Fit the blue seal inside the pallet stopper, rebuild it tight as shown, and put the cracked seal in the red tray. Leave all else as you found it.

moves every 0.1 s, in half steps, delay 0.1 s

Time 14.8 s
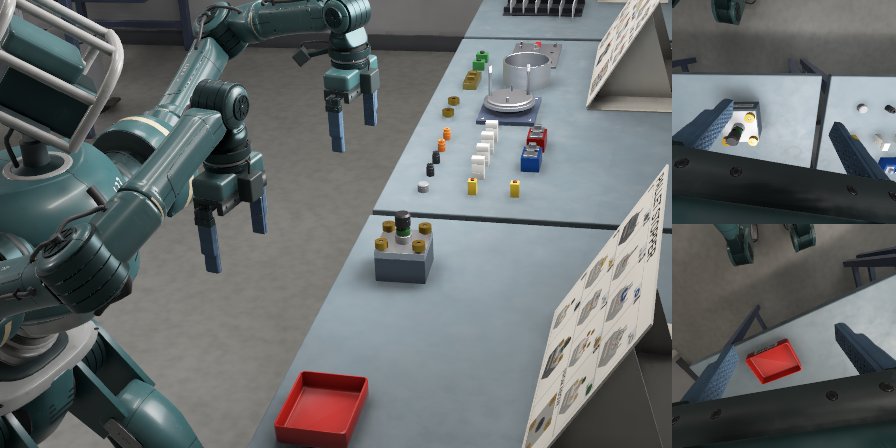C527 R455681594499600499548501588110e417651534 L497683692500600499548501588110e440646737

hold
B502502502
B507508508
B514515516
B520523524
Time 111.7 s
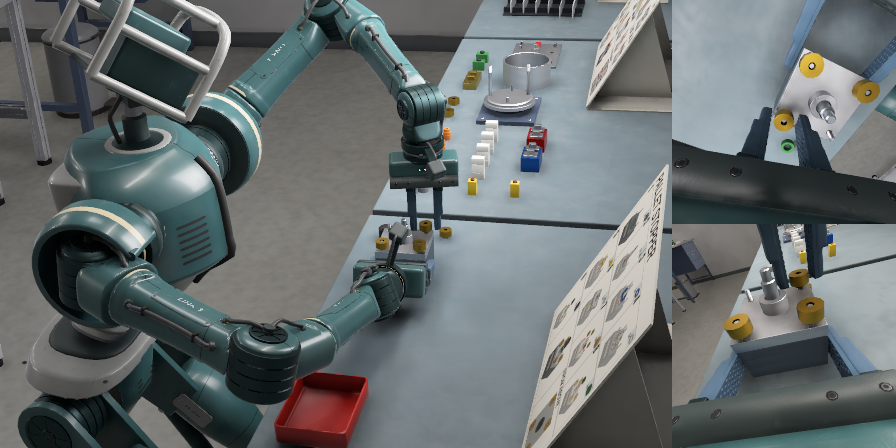C527 R514726655522529593597502477084e465693541 L523715665501600500401501517028e491639730

L501500498500604500500
L500500500500612500500e513528513
L500500500500614500500
L500500500500612500500
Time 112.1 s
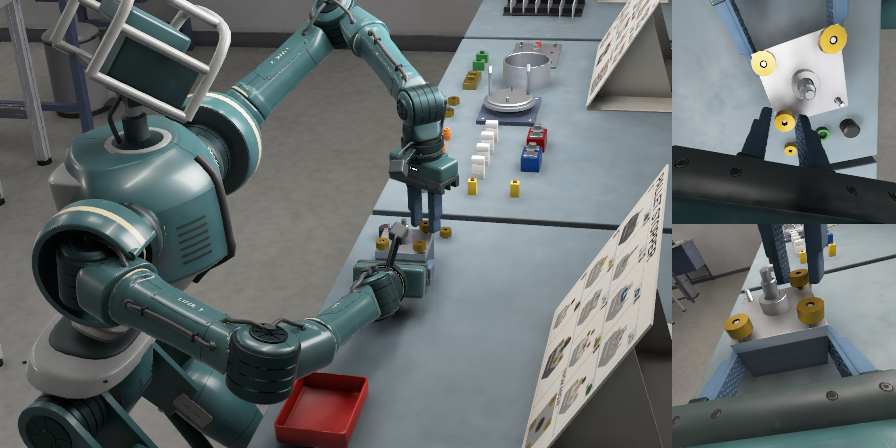C527 R514726655522529593597502477084e465693541 L523715666501600499446501584028e494644732

L500500500500614500500e509524509
L499502502502614501500
L500502500502614501500
L501500498500614500500e508520506
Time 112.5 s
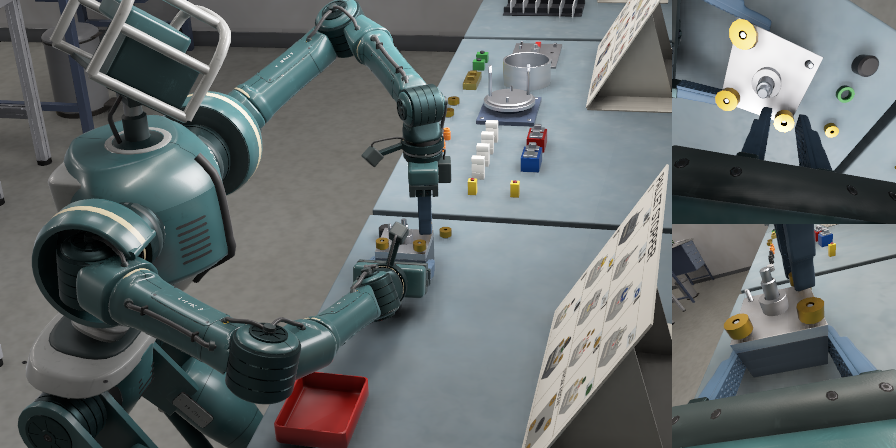C527 R514726655522529593597502477084e465693541 L524715666500600499529501596028e495648734

L500500500500614500500
L499500502500616500500e499502502
L500500500500614500500
L500498500500614500500
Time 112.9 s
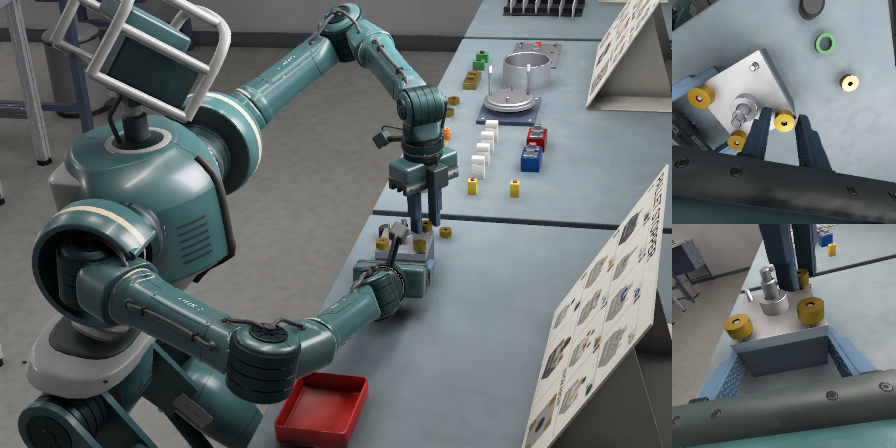C527 R514726655522529593597502477084e465693541 L524715667499600499592501539028e496650735

L500500500500612500500e498498499
L500500500500614500500
L500498500500614500500
L500500500500614500500e501496498
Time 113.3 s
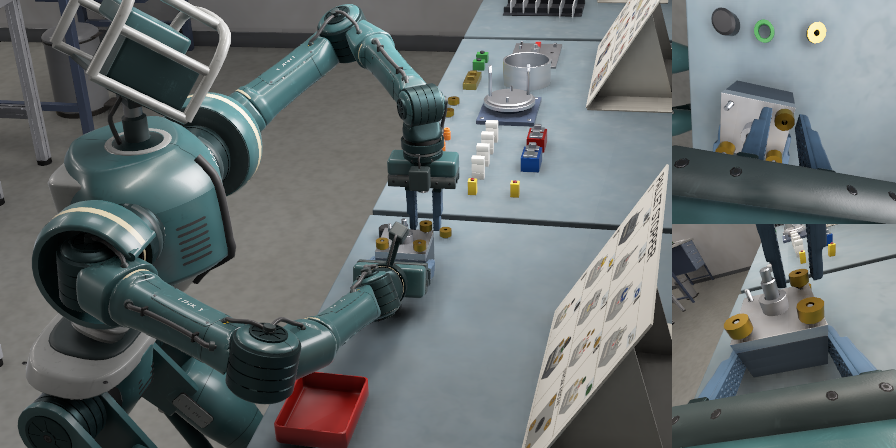C527 R514726655522529593597502477084e465693541 L525715666499600500589501455028e496651735

L500500500500614500500
L498500499500614500500
L500502500500614500500e498498499
L500500500501614498500
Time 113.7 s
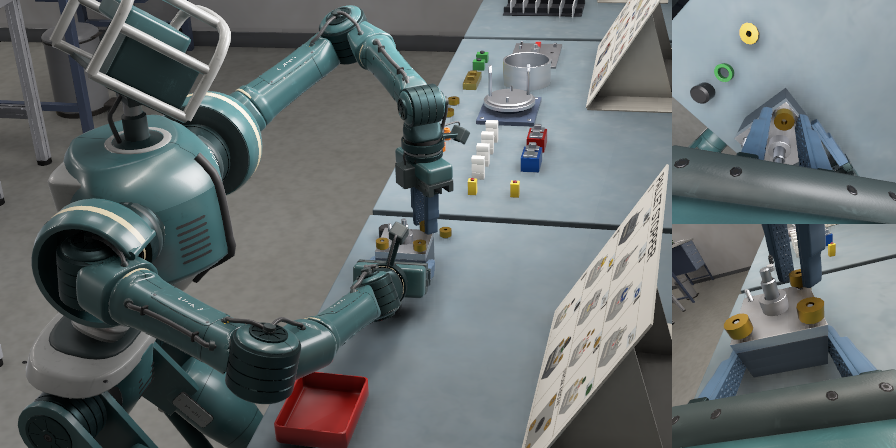C527 R514726655522529593597502477084e465693541 L525715665499600501523501403028e496651735

L500498500501610498500e496494498
L500500500500590500500
L500500500499564502500
L500500500500536500500
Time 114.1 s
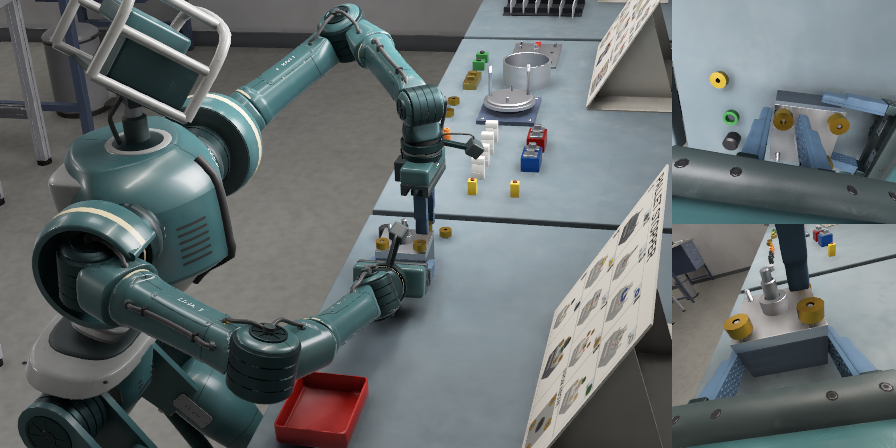C527 R514726655522529593597502477084e465693541 L524715665500600501456501410028e496651735

L500500500500512500472
hold
hold
hold
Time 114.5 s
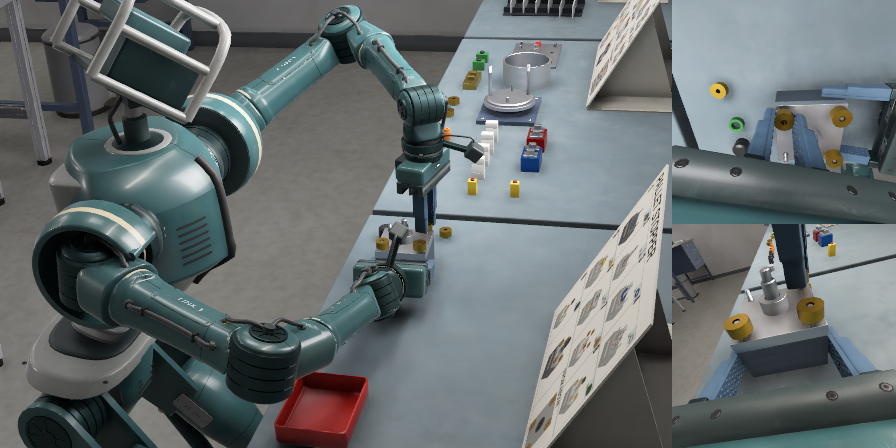C527 R514726655522529593597502477084e465693541 L524715665500600501451501413020e496651735

L500500500500494500500
L500500500500474500500
L501500498500450500500
L500500500500422500500
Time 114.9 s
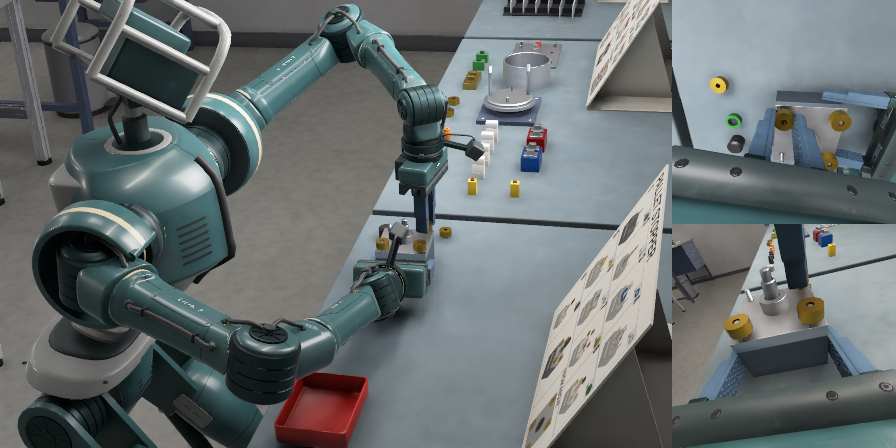C527 R514726655522529593597502477084e465693541 L525715665500600501470501405020e496650734

L500500500498398499500
L498500499500388500500
L498500499500386500500
L498500499500386500500
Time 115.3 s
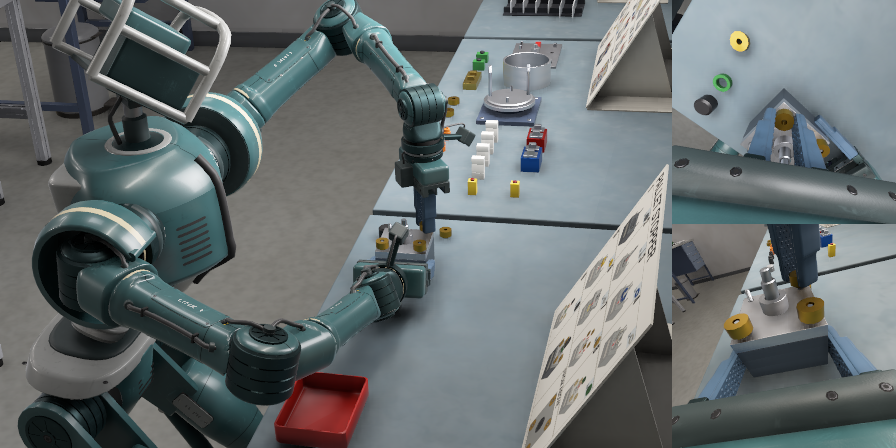C527 R514726655522529593597502477084e465693541 L525715665499600501549501413020e494645733

L498500499500386500500
L498500499500386500500e494480490
L500500500500384500500e496486494
L500500500500386500500e499496497
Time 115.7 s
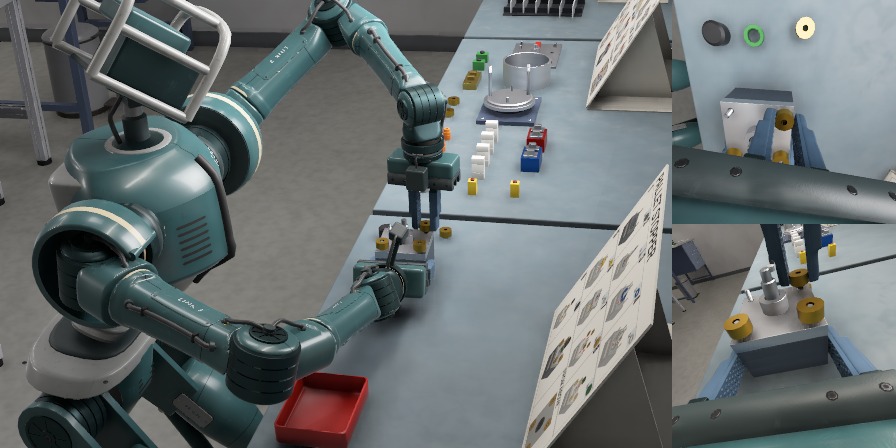C527 R514726655522529593597502477084e465693541 L525715666499600500598501482020e492640731

L500500500500388500500e498500499
L500500500500386500500e500502500
L500500500500386500500e500498500
L500500500500386500500e501500503
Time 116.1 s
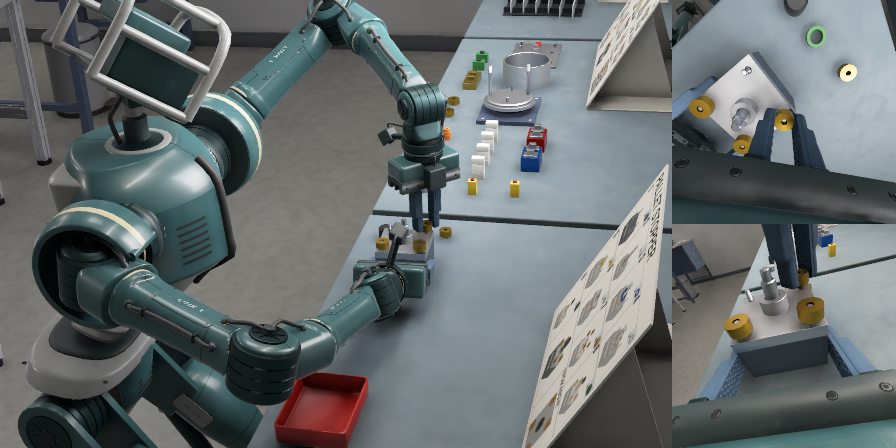C527 R514726655522529593597502477084e465693541 L524715667499600499577501563020e492640731

L500500500500386500500e500500500
L499500502500384500500e499502502
L500500500500384500500e498498499
L500500500500386500500e500500500
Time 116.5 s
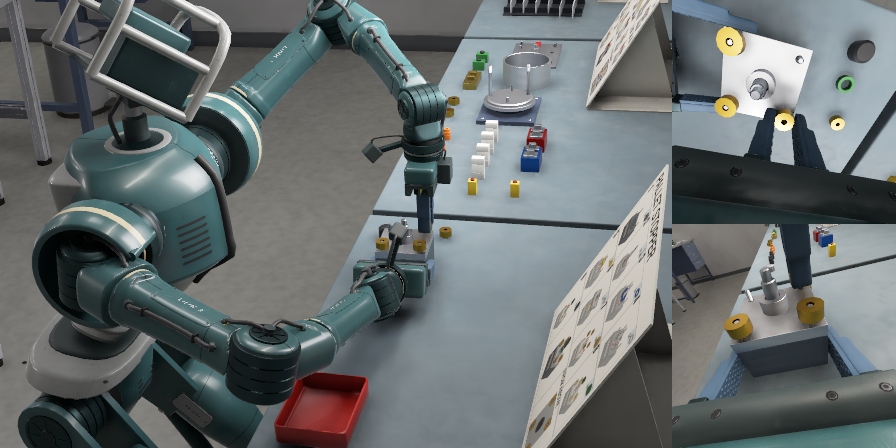C527 R514726655522529593597502477084e465693541 L524715666500600499501501600020e492640731

L500500500500386500500e503504504
L500500500500386500500e501502503
L500500500500386500500e500500500
L498498499500386500500e498498499
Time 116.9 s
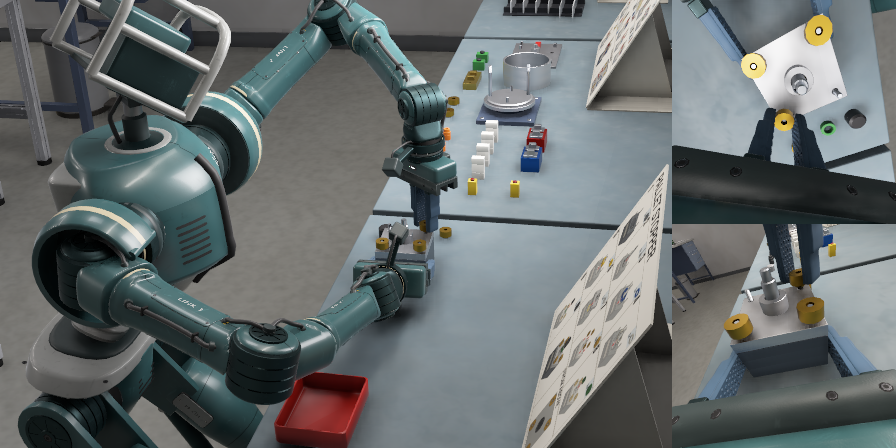C527 R514726655522529593597502477084e465693541 L523715666501600500424501565020e492641731

L500498500500390500500
L500496500500410500500
L500496500500434500500e494486495
L500498500500466500500
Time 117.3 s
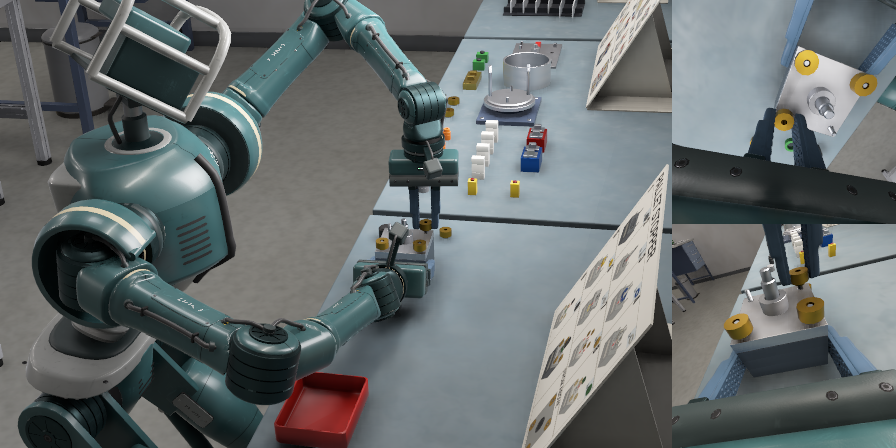C527 R514726655522529593597502477084e465693541 L524714665501600500400501503020e491638730

L500500500500490500500
hold
hold
L498494499
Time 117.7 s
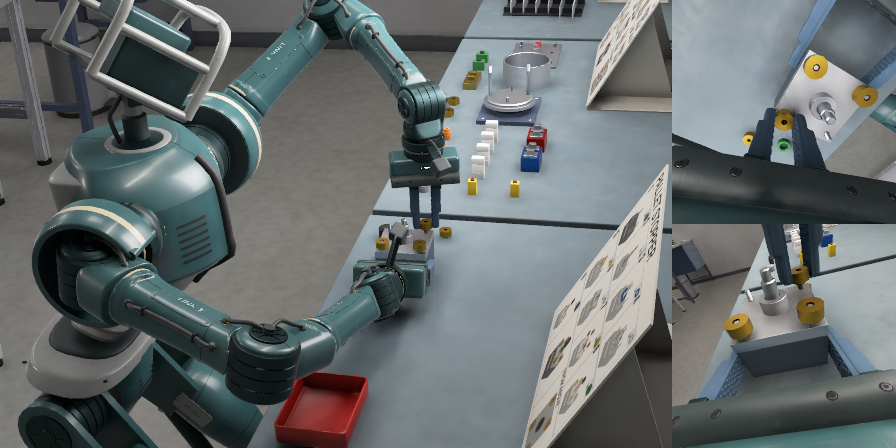C527 R514726655522529593597502477084e465693541 L524714665501600500400501498020e491637729

L498490499
L498484499
L502478501
L512480517
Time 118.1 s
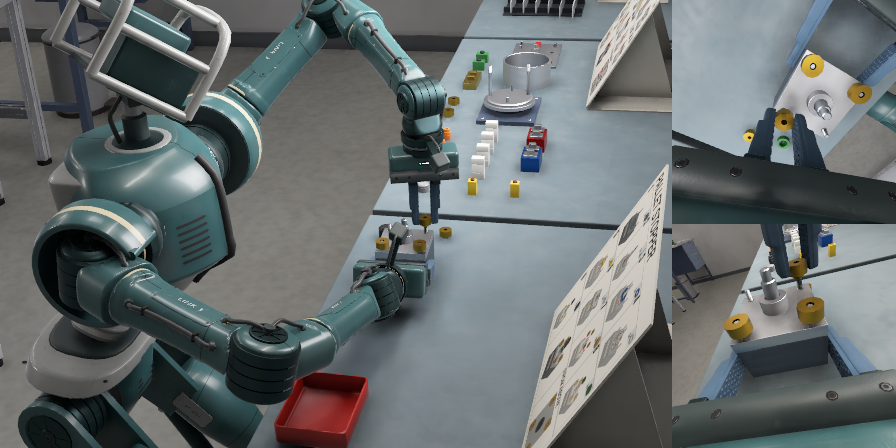C527 R514726655522529593597502477084e465693541 L524711665501600500400501498020e490636730

L523486534
L530496547
L533508550
L524528537
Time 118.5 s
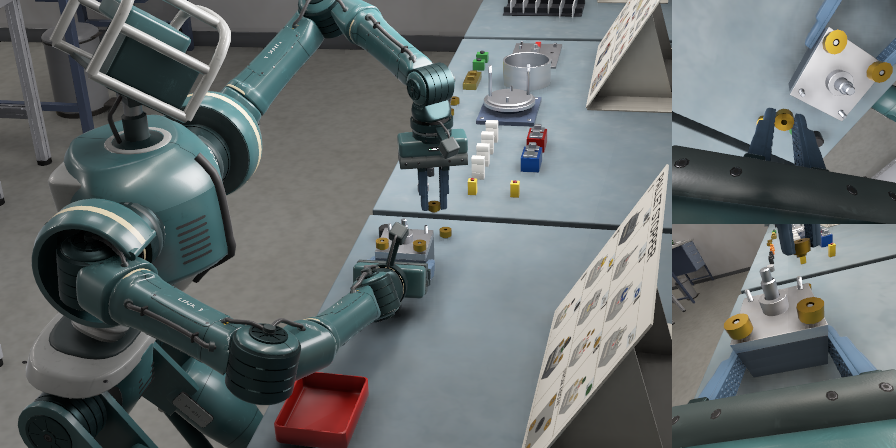C527 R514726655522529593597502477084e465693541 L530710674501600500400501498020e488639735

L511546519
L505552507e513522505
L503552504
L501550503
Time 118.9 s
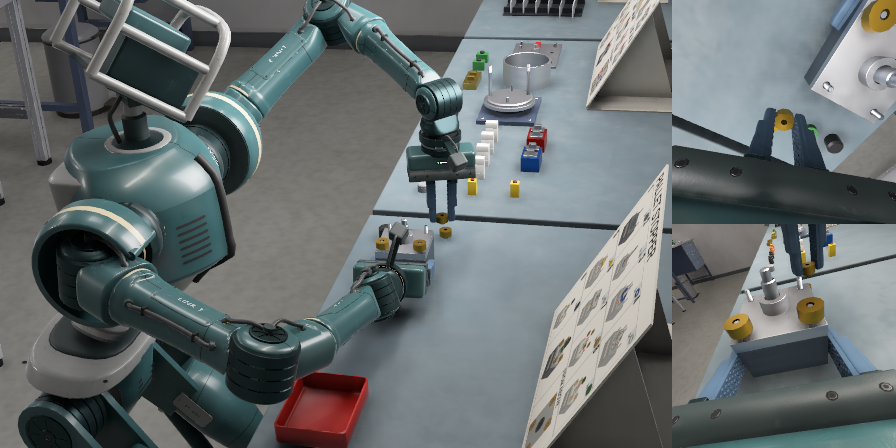C527 R514726655522529593597502477084e465693541 L531721677501600500400501498020e491643736

L502546501
L500534500
L498520499
L498512499
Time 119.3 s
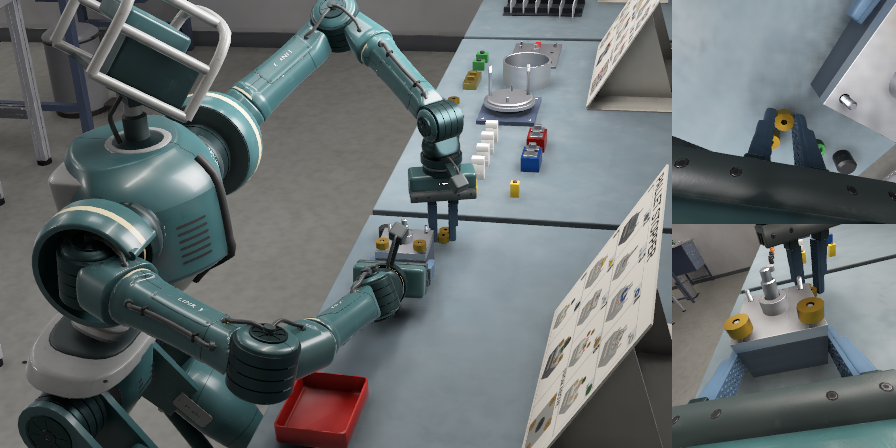C527 R514726655522529593597502477084e465693541 L532729677501600500400501498020e493646736

L500508500
hold
hold
hold
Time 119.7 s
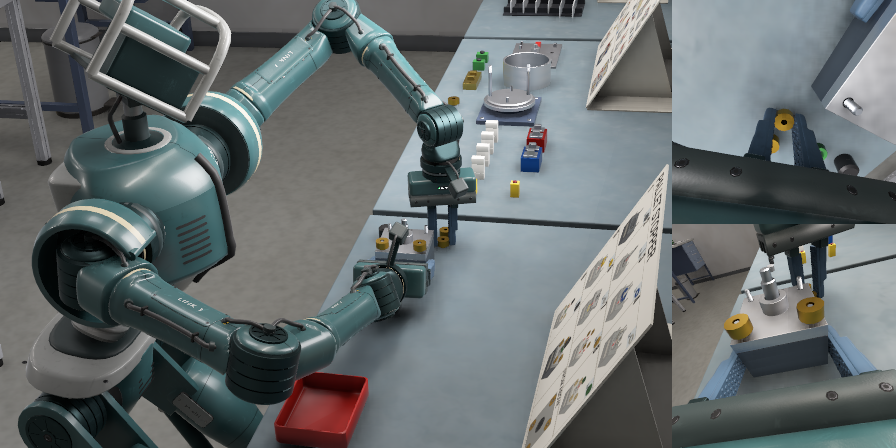C527 R514726655522529593597502477084e465693541 L531730677501600500400501498020e493646735

L500500500500500500515
L500500500500500500510
hold
hold
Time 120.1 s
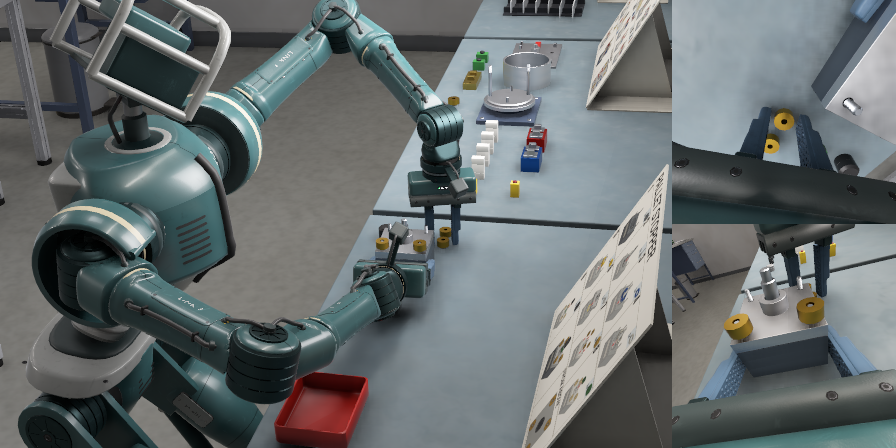C527 R514726655522529593597502477084e465693541 L532730677501600500400501498030e493646735

hold
hold
L500492500
L498484499
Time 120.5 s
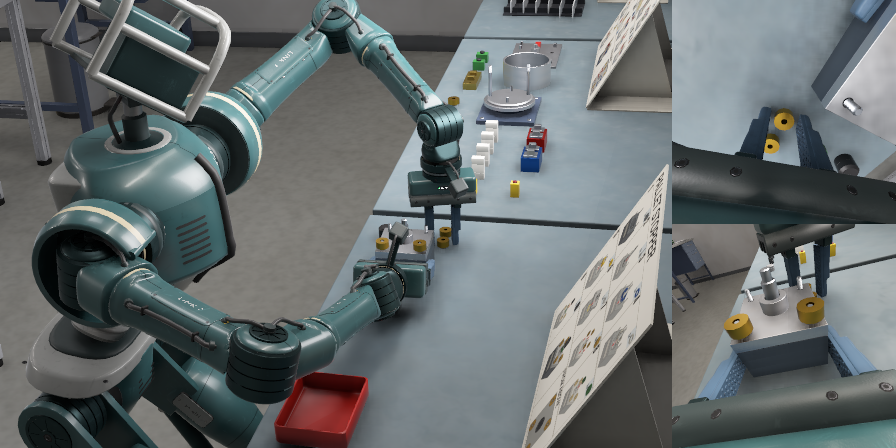C527 R514726655522529593597502477084e465693541 L532729677501600500400501498030e493646735

L499474497
L499468497500504500500
L500464500500530500500
L499462502500562500500
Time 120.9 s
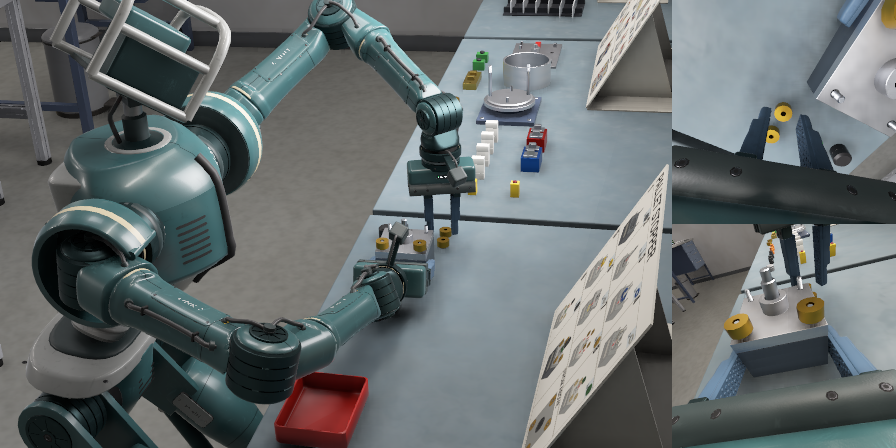C527 R514726655522529593597502477084e465693541 L531722677501600500400501508030e491644736

L500462500500584500500
L500466500500594500500e499512511
L500468500500600500500
L502470501500602500500
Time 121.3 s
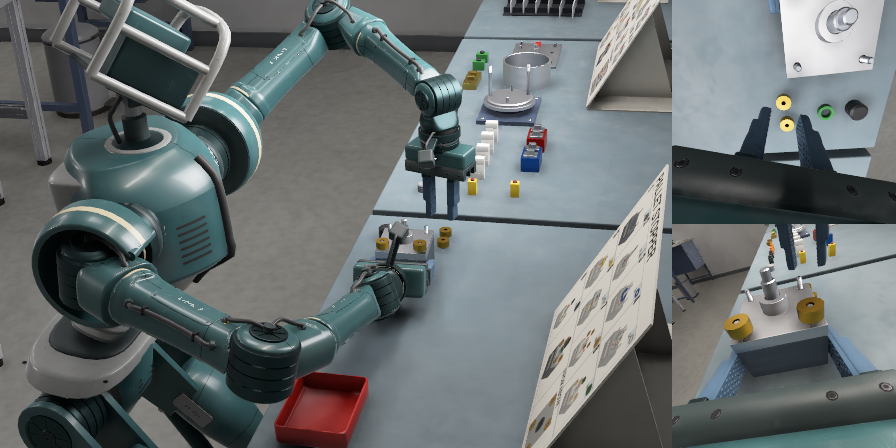C527 R514726655522529593597502477084e465693541 L531714678501600499429501570030e490646739

L500472500500600500500
L499474497500602500500e503510504
L498480490500600500500
L497486480500600500500
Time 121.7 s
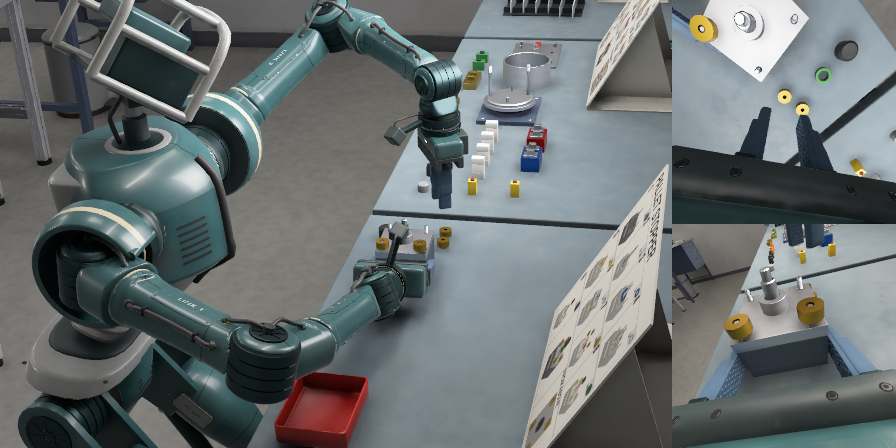C527 R514726655522529593597502477084e465693541 L531709677500600498498502600030e491647740

L495492470501602498500
L495496466501600498500e519508480
L495498466502600501500
L495498466500600500500
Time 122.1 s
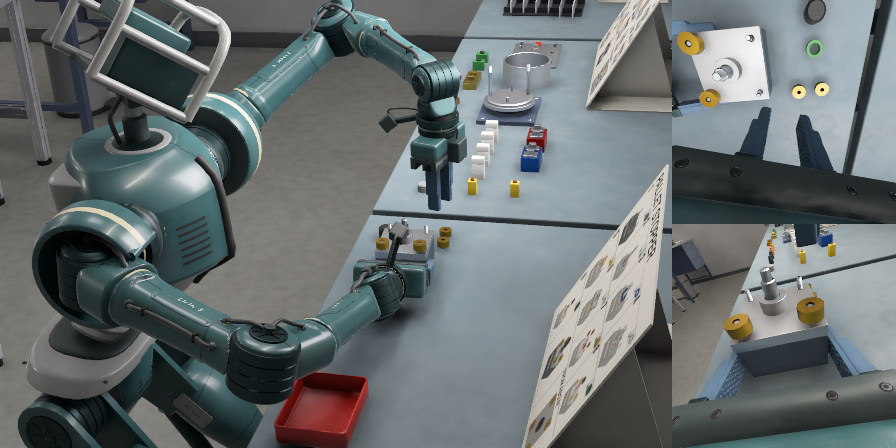C527 R514726655522529593597502477084e465693541 L531708671500600499568501573030e494648735

L493496465500600500500
L494498468500600500500e520510479
L495500466500602500500
L492500467500600500500
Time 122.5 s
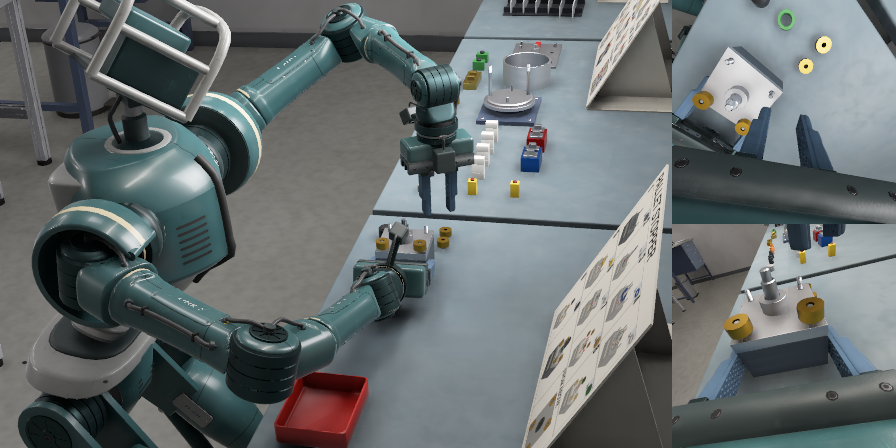C527 R514726655522529593597502477084e465693541 L530707663499600500600501505030e498650731

L488500471500600500500e506492479
L487500478500600500500
L485500481500600500500
L484502483500602500500e503498490
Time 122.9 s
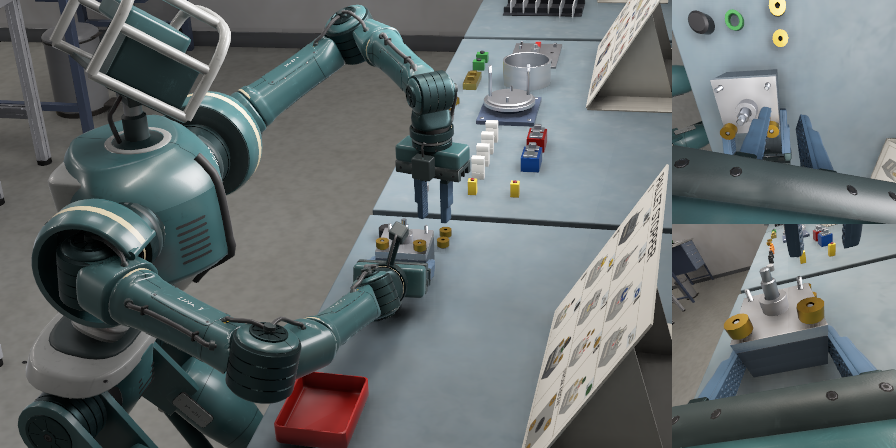C527 R514726655522529593597502477084e465692541 L527707657499600501575501434030e500649727

L485504486500600500500
L486502484500600500500
L486502484500600500500e503498490
L486506484500600500500
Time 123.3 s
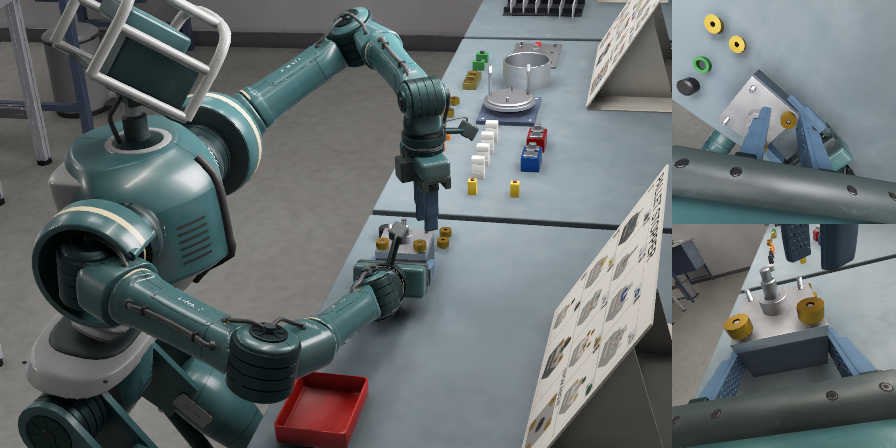C527 R514726655522529593597502477084e465693541 L524708653500600501507501400030e500649725

L487510487499592502500
L488516487499580502500e504500493
L493518492500548500500
L496520496e498492495
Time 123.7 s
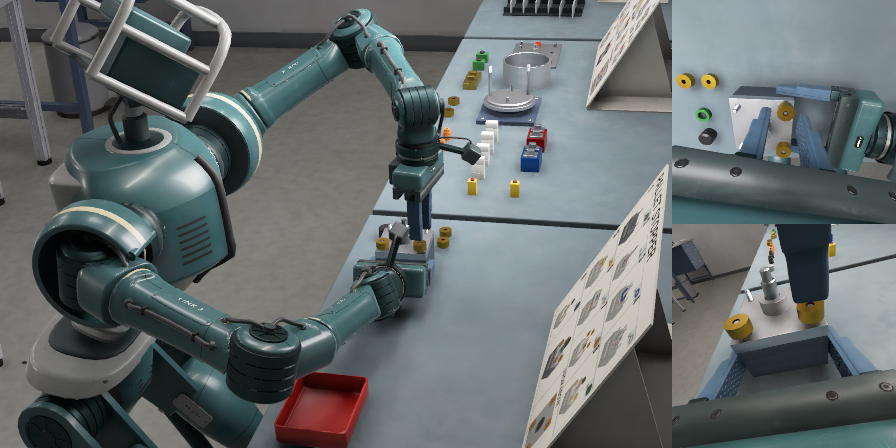C527 R514726655522529593597502477084e465693541 L521711650500600501453501412030e501649723

L498524499500502500500
L500522500
L501518503
L502512501
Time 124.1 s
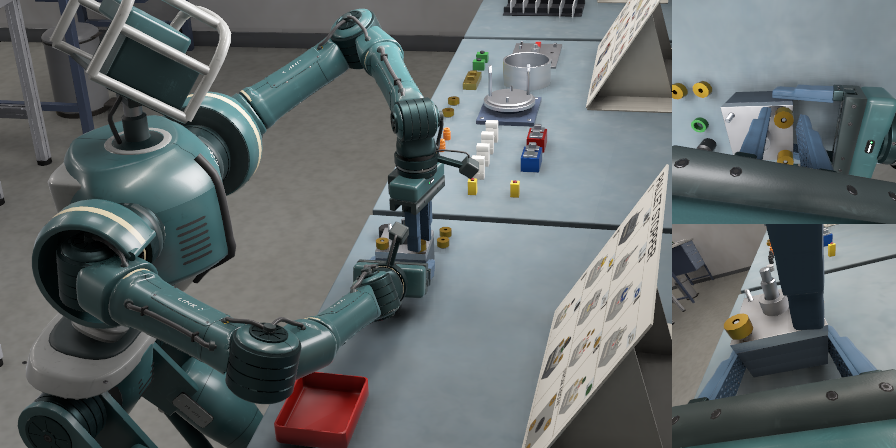C527 R514726655522529593597502477084e465693541 L521716650500600501452501413030e502650722

L500506500
hold
hold
L500500500500500500470
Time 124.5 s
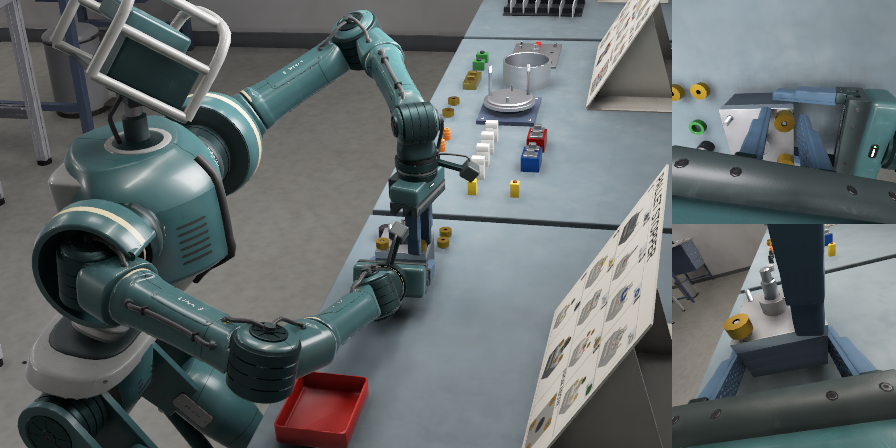C527 R514726655522529593597502477084e465693541 L521716650500600501452501412030e502650723

hold
hold
hold
L500500500500496500500
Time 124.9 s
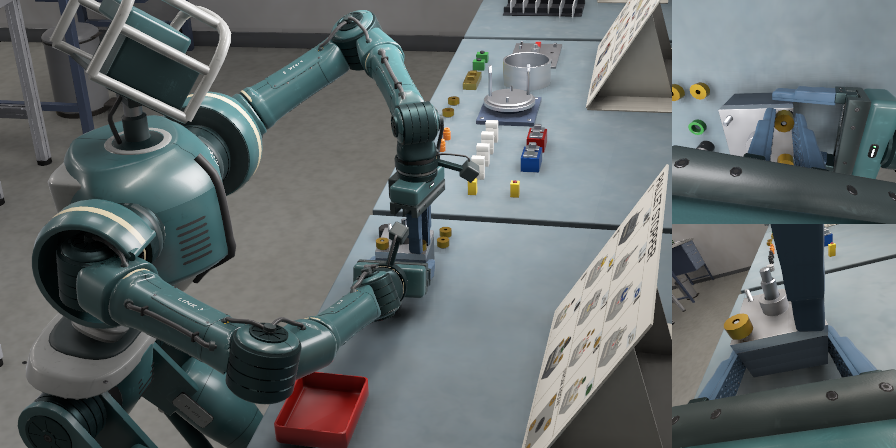C527 R514726655522529593597502477084e465693541 L521716650500600501452501412020e502650722

L500500500500476500500
L500500500500450500500
L500500500500420500500
L500500500500398500500
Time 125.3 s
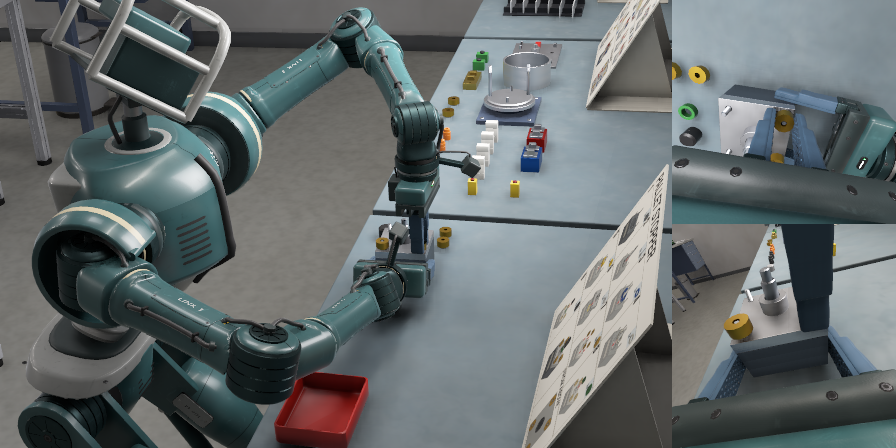C527 R514726655522529593597502477084e465693541 L521716650500600501487501401020e501648722

L500500500500390500500
L500500500500388500500e491480491
L501500498500386500500
L499500497500384500500e496490494
